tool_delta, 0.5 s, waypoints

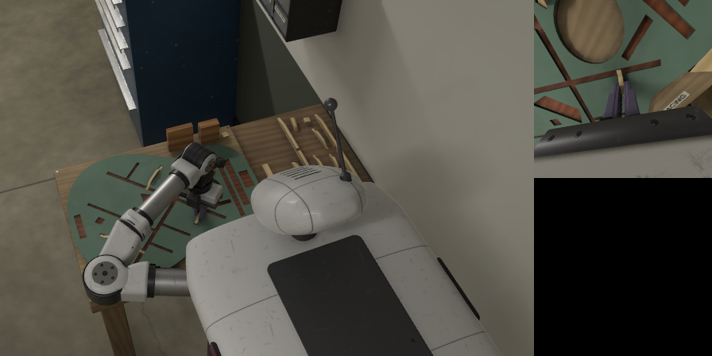R -81 1379 961, 0 100 0, 93 0 -38, 6. Base. Camera 1404, 6 78 62, 100 -7 0

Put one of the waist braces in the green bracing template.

R500499501500500500494 B500500500
